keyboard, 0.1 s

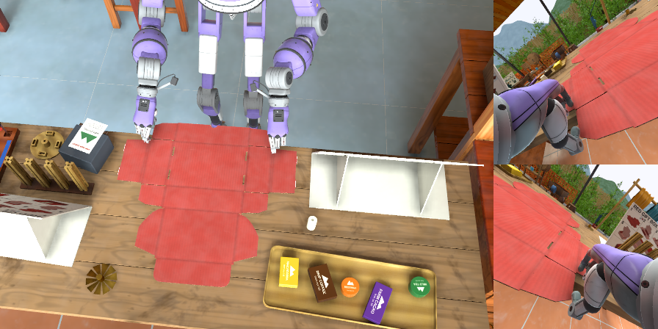R -339 1362 869, -4 98 -17, -18 -17 -97, 26, tips 11 18 106, 16 76 107, 6 43 74, -10 40 66. L 66 1364 828, 0 99 -17, 1 17 99, 26, tips 11 -18 106, 16 -76 107, 6 -43 74, -10 -40 66. Base. Camera 2142, -1 88 48, 100 2 0

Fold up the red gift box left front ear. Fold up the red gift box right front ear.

R> d2 r9 L> a2 r9
